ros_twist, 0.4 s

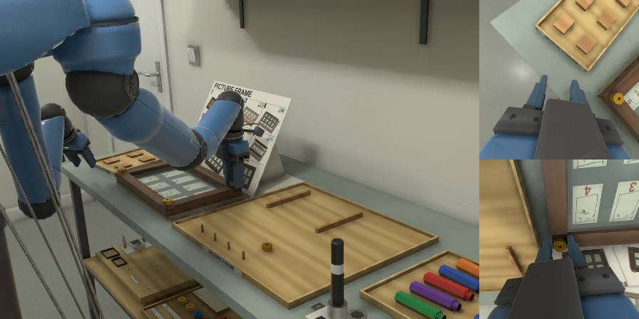R 610 100 904, 0 0 -100, 5 100 0, 32. L 393 576 915, 49 29 -82, 51 -86 0, 46. Base. Camera -361 -1065 1470, 62 72 -31, 75 -66 -5

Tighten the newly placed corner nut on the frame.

right_twist: {linear: {x: 0.000, y: 0.000, z: -0.001}, angular: {x: 0.01, y: -0.01, z: 0.01}}
right_gripper: {position: 0.001}
left_twist: {linear: {x: 0.000, y: 0.000, z: 0.000}, angular: {x: 0.00, y: 0.00, z: 0.00}}
left_gripper: {position: 0.046}
cmd_vel: {linear: {x: 0.000, y: 0.000}, angular: {z: 0.000}}
